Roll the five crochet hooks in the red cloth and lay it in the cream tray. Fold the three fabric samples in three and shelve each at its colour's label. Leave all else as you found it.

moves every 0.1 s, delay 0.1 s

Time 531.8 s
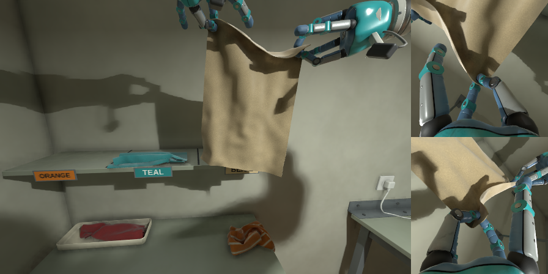C511 R552462335417514555488401508000t500492620i583500619m500505618r424500622e639469249 L503452332538527589474595482000t500503624i575500622m500496627r425500622e414457290 E500512

R507472505496511494500 L504495501496502490500
R504479503498509496500 L503496500498502493500
R501489501 L501497499499501496500
R500495500
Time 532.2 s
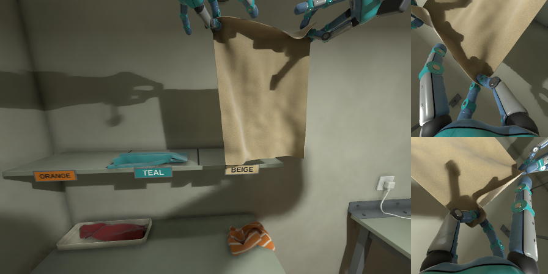C511 R556451338429525566481403517000t500492620i583500619m500505618r424500622e637454247 L505451333544526586487597477000t500503624i575500622m500496627r425500622e414461290 E500512

L500498499
R500498499500500500500
R499498498
hold
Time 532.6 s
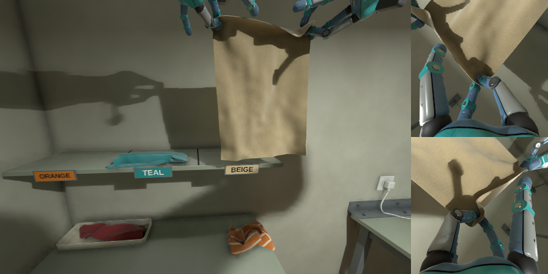C512 R556451338430526566481403518000t500492620i583500619m500505618r424500622e637453247 L505451333545526586489597477000t500503624i575500622m500496627r425500622e413462290 E500512

hold
E489497
E467491
E445485
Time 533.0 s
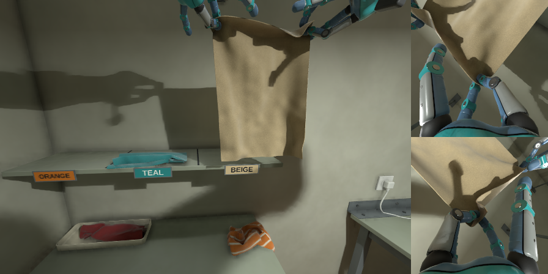C511 R555451338429526566481403517000t500492620i583500619m500505618r424500622e637453248 L504451333544526586489597477000t500503624i575500622m500496627r425500622e413462290 E499512

E440484
E457488
hold
hold
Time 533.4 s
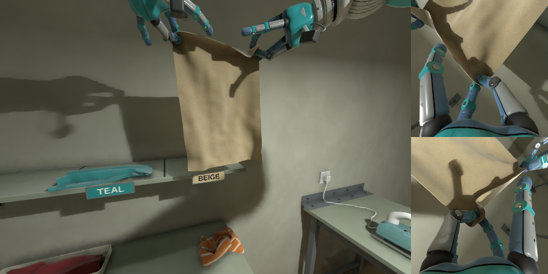C508 R528452348416526548478403513000t500492620i583500619m500505618r424500622e628455278 L480453332524526594494597475000t500503624i575500622m500496627r425500622e401463269 E487508

hold
hold
hold
hold
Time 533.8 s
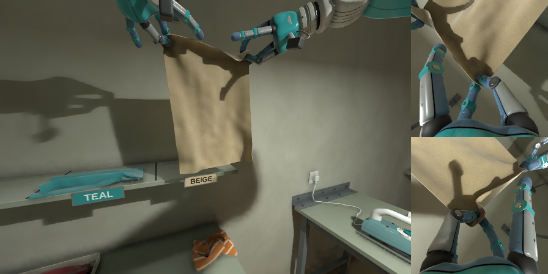C507 R525453348415526546477403512000t500492620i583500619m500505618r424500622e626455281 L477453331521526594495597475000t500503624i575500622m500496627r425500622e399463266 E485508

hold
hold
hold
hold
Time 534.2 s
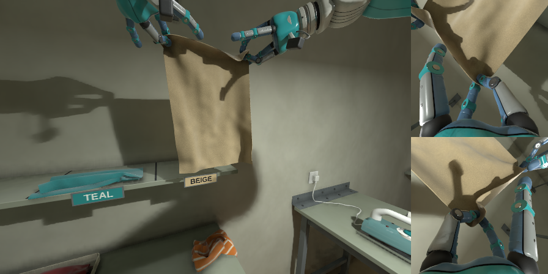C507 R525453348415526546477403512000t500492620i583500619m500505618r424500622e626455281 L477453331521526594495597475000t500503624i575500622m500496627r425500622e399463266 E485508

hold
hold
hold
hold
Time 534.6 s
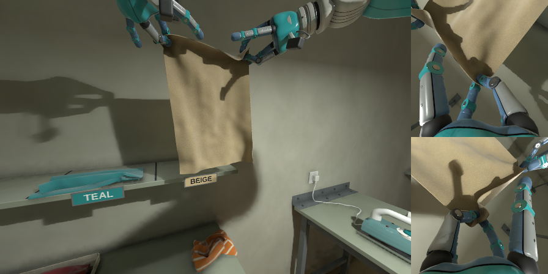C507 R525453348415526546477403512000t500492620i583500619m500505618r424500622e626455281 L477453331521526594495597475000t500503624i575500622m500496627r425500622e399463266 E485508

hold
hold
hold
hold
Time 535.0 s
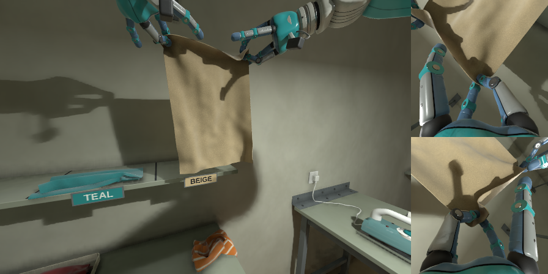C507 R525453348415526546477403512000t500492620i583500619m500505618r424500622e626455281 L477453331521526594495597475000t500503624i575500622m500496627r425500622e399463266 E485508

hold
hold
hold
hold
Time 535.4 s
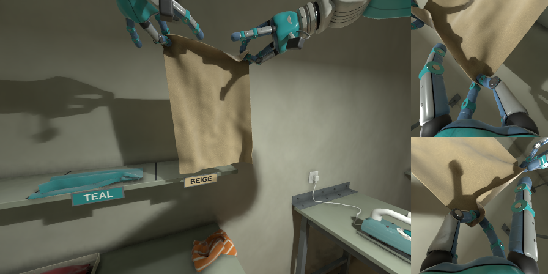C507 R525453348415526546477403512000t500492620i583500619m500505618r424500622e626455281 L477453331521526594495597475000t500503624i575500622m500496627r425500622e399463266 E485508

hold
hold
hold
hold
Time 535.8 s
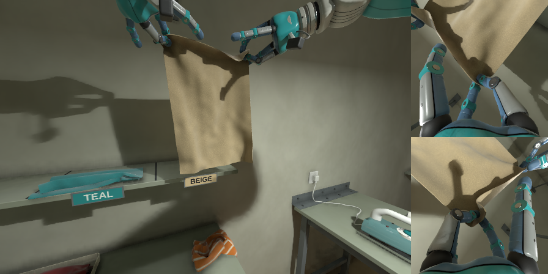C507 R525453348415526546477403512000t500492620i583500619m500505618r424500622e626455281 L477453331521526594495597475000t500503624i575500622m500496627r425500622e399463266 E485508

hold
hold
hold
hold
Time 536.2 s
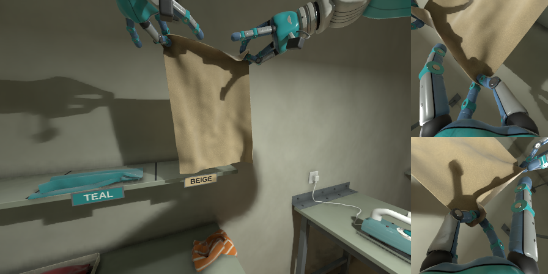C507 R525453348415526546477403512000t500492620i583500619m500505618r424500622e626455281 L477453331521526594495597475000t500503624i575500622m500496627r425500622e399463266 E485508

hold
hold
hold
hold
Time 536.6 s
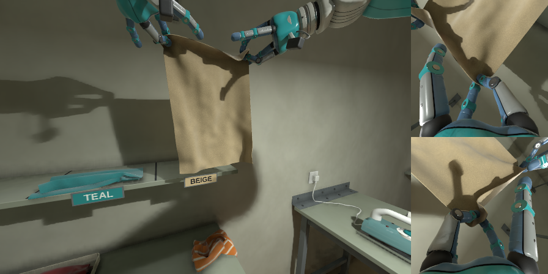C507 R525453348415526546477403512000t500492620i583500619m500505618r424500622e626455281 L477453331521526594495597475000t500503624i575500622m500496627r425500622e399463266 E485508

hold
hold
hold
hold
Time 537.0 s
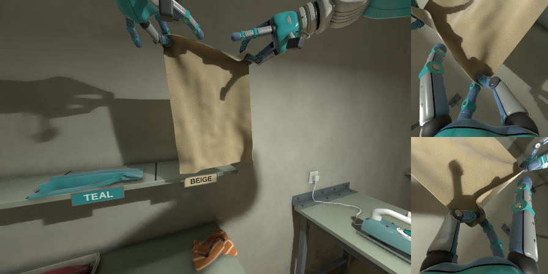C507 R525453348415526546477403512000t500492620i583500619m500505618r424500622e626455281 L477453331521526594495597475000t500503624i575500622m500496627r425500622e399463266 E485508

hold
hold
hold
hold
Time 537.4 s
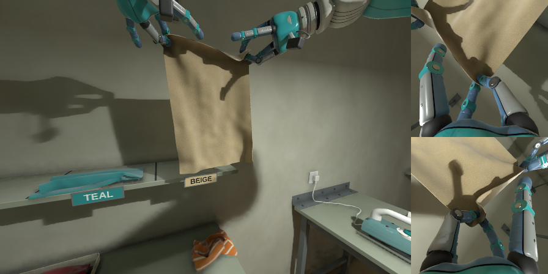C507 R525453348415526546477403512000t500492620i583500619m500505618r424500622e626455281 L477453331521526594495597475000t500503624i575500622m500496627r425500622e399463266 E485508

hold
hold
hold
hold
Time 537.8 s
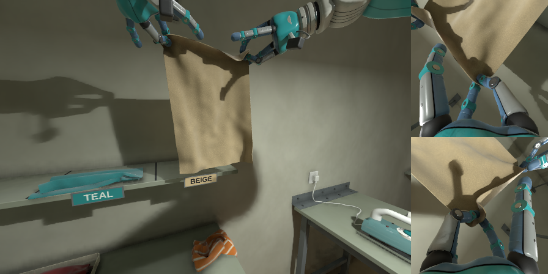C507 R525453348415526546477403512000t500492620i583500619m500505618r424500622e626455281 L477453331521526594495597475000t500503624i575500622m500496627r425500622e399463266 E485508

hold
hold
hold
hold
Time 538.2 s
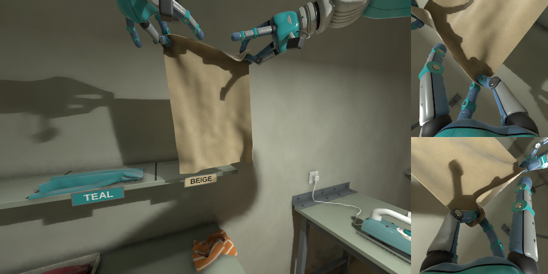C507 R525453348415526546477403512000t500492620i583500619m500505618r424500622e626455281 L477453331521526594495597475000t500503624i575500622m500496627r425500622e399463266 E485508

hold
hold
hold
hold
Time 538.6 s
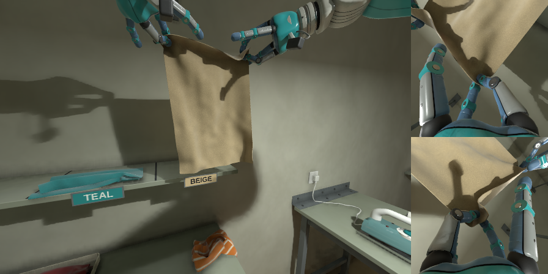C507 R525453348415526546477403512000t500492620i583500619m500505618r424500622e626455281 L477453331521526594495597475000t500503624i575500622m500496627r425500622e399463266 E485508

hold
hold
hold
hold
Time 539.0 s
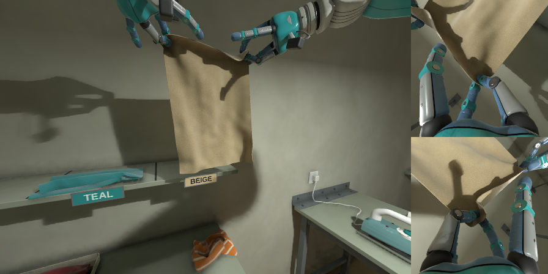C507 R525453348415526546477403512000t500492620i583500619m500505618r424500622e626455281 L477453331521526594495597475000t500503624i575500622m500496627r425500622e399463266 E485508

hold
hold
hold
hold
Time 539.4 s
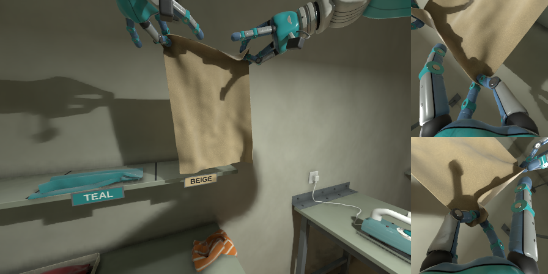C507 R525453348415526546477403512000t500492620i583500619m500505618r424500622e626455281 L477453331521526594495597475000t500503624i575500622m500496627r425500622e399463266 E485508

hold
hold
hold
hold
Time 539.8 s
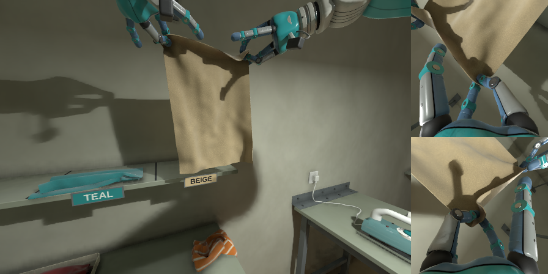C507 R525453348415526546477403512000t500492620i583500619m500505618r424500622e626455281 L477453331521526594495597475000t500503624i575500622m500496627r425500622e399463266 E485508

hold
hold
hold
hold
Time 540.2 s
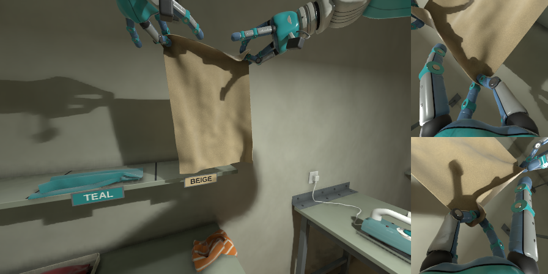C507 R525453348415526546477403512000t500492620i583500619m500505618r424500622e626455281 L477453331521526594495597475000t500503624i575500622m500496627r425500622e399463266 E485508

hold
hold
hold
hold
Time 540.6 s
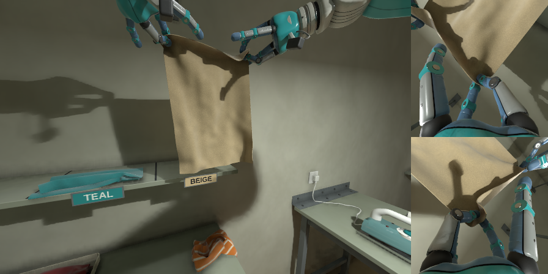C507 R525453348415526546477403512000t500492620i583500619m500505618r424500622e626455281 L477453331521526594495597475000t500503624i575500622m500496627r425500622e399463266 E485508

hold
hold
hold
hold
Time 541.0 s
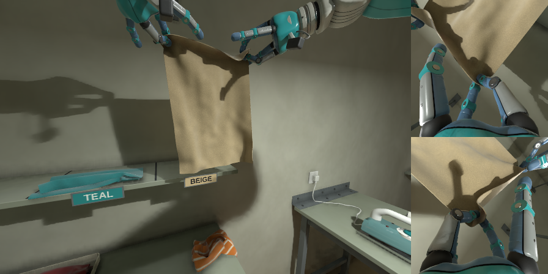C507 R525453348415526546477403512000t500492620i583500619m500505618r424500622e626455281 L477453331521526594495597475000t500503624i575500622m500496627r425500622e399463266 E485508

hold
hold
hold
hold
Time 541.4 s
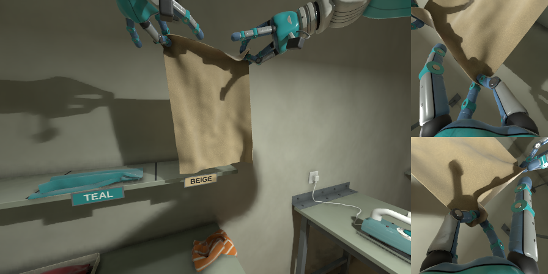C507 R525453348415526546477403512000t500492620i583500619m500505618r424500622e626455281 L477453331521526594495597475000t500503624i575500622m500496627r425500622e399463266 E485508

hold
hold
R498499502500501500500 L499498503500499500500
R496500507 L497498508
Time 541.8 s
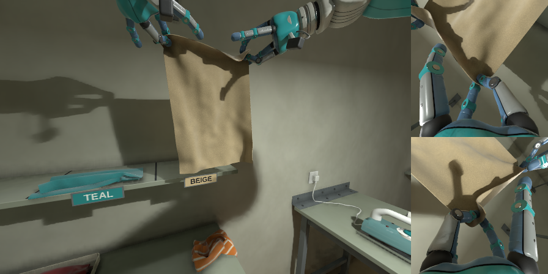C507 R525453348415526546477403512000t500492620i583500619m500505618r424500622e626455281 L477453331521526594495597475000t500503624i575500622m500496627r425500622e399463266 E485508

R493501512500502500500 L495499513500499500500
R492503517 L492499517
R491503519500503501500 L492499519500498500500
R492503519500503501500 L491499519
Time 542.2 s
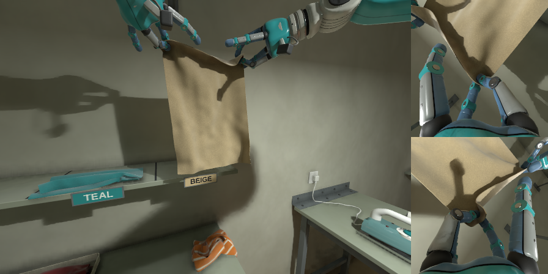C507 R522454354416526548477403513000t500492620i583500619m500505618r424500622e623455285 L475453337520526595495597475000t500503624i575500622m500496627r425500622e400464266 E485508

R493502518501503500500 L492499518500498500500
R493503518501504500500e488498510 L491499518500498500500
R491502519500504500500e487497510 L492500518500498500500
R491502519500504500500e486499511 L493500518500498500500
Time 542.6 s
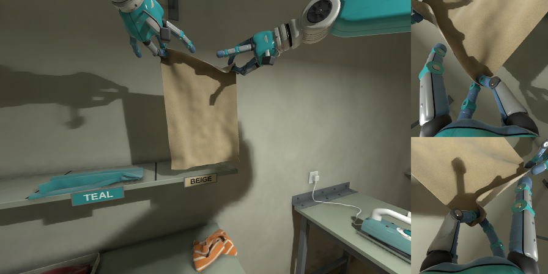C507 R518456363418525552479403513000t500492620i583500619m500505618r424500622e618456290 L471453346517526595496596474000t500503624i575500622m500496627r425500622e400465267 E485508

R492502519500504500500e485498511 L493500519500498500500
R494503519500504500500 L493500519501498500500
R493502518500504500500 L492500518501497500500
R493502518500504500500 L492500518500497500500
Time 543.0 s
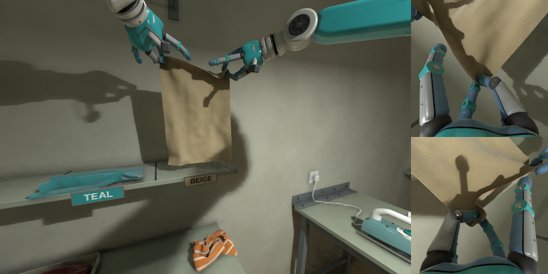C507 R515458372421525556479403515000t500492620i583500619m500505618r424500622e611455295 L468454355514526596496597474000t500503624i575500622m500496627r425500622e402466268 E485508

R494502518500504500500 L493500519500497500500
R494502518500505500500 L493501519
R493502518500505500500 L494501518500497500500e507498502
R493502518500505500500 L493501518500497500500
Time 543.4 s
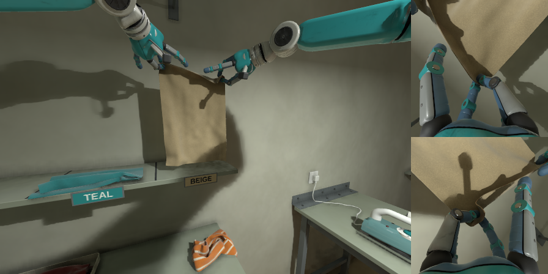C507 R512460380425526561480403517000t500492620i583500619m500505618r424500622e605456299 L464456364510526596497596474000t500503624i575500622m500496627r425500622e406466269 E485508

R494504518500506500500 L493502518500497500500
R494503519500506500500 L493504519500496499500
R493503519500506500500 L493503519501496499500
R493502518501506500500 L494503517501497500500
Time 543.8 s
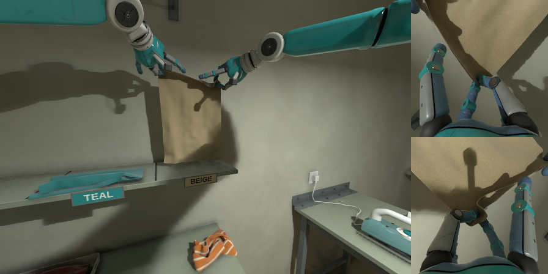C507 R509462389430526567481403518000t500492620i583500619m500505618r424500622e598456303 L461457372505527596499596473000t500503624i575500622m500496627r425500622e411466271 E485508

R494501514501505500500 L495502513500497500500
R496500509500504500500 L497501509
R499499504 L500499504500499500500
R500499500
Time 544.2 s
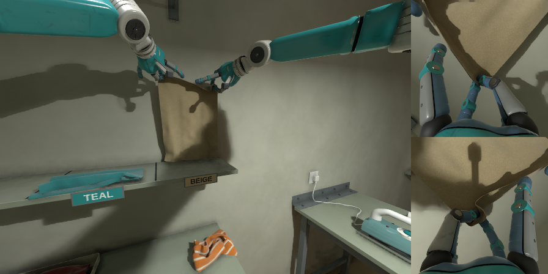C507 R506463396436526572483403519000t500492620i583500619m500505618r424500622e591457306 L458459379502526596500596474000t500503624i575500622m500496627r425500622e415466272 E485508

hold
hold
hold
hold
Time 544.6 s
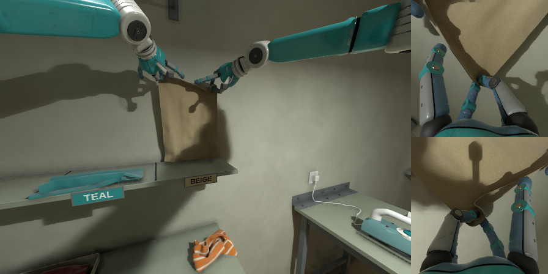C507 R506463396436526572483403519000t500492620i583500619m500505618r424500622e590457306 L458459379501526596500596474000t500503624i575500622m500496627r425500622e416466273 E485508

hold
hold
hold
hold
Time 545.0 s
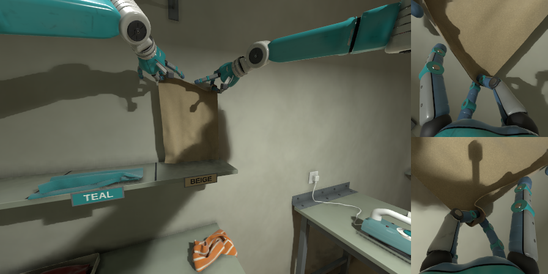C507 R506464396436526572483403519000t500492620i583500619m500505618r424500622e590457306 L458459379501526596500596474000t500503624i575500622m500496627r425500622e416466273 E485508

hold
hold
hold
hold
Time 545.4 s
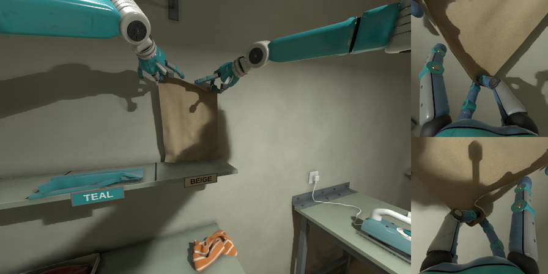C507 R506464396436526572483403519000t500492620i583500619m500505618r424500622e590457306 L458459379501526596500596474000t500503624i575500622m500496627r425500622e416466273 E485508

hold
hold
hold
hold
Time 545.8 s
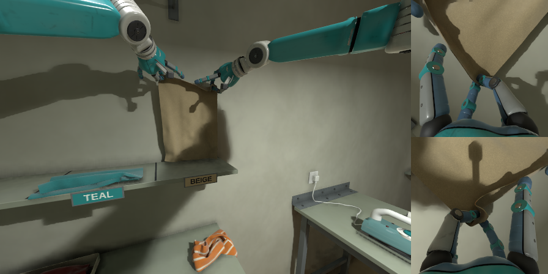C507 R506464396436526572483403519000t500492620i583500619m500505618r424500622e590457306 L458459379501526596500596474000t500503624i575500622m500496627r425500622e416466273 E485508

hold
hold
hold
hold
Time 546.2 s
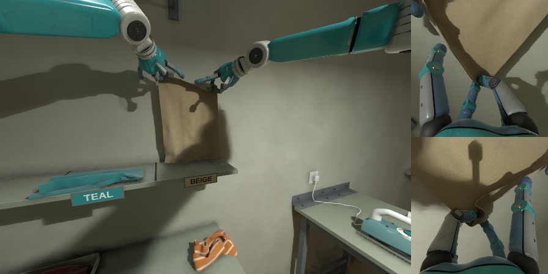C507 R506464396436526572483403519000t500492620i583500619m500505618r424500622e590457306 L458459379501526596500596474000t500503624i575500622m500496627r425500622e416466273 E485508

hold
hold
hold
hold
